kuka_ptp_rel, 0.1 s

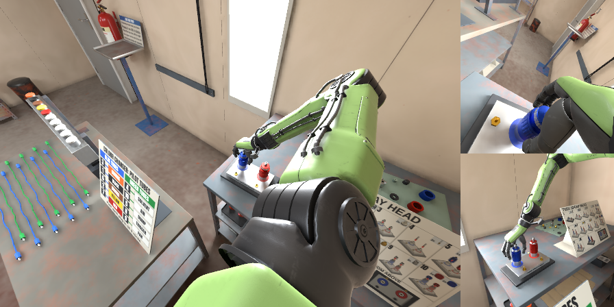R joints -54 92 96 -10 97, 368 -506 935, -1 0 -100, 99 -11 -1, 57, tips 15 10 124, 24 83 126, 6 82 125, -10 40 66. Torso joints 836. Base. Head -52 50. Camera 97 -61 1587, 40 -51 -77, -79 -61 0

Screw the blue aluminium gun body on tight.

PTP_REL {A1 0.61, A2 -0.54, A3 -1.18, A4 3.19, A5 -3.25}
GRIP(57.3)
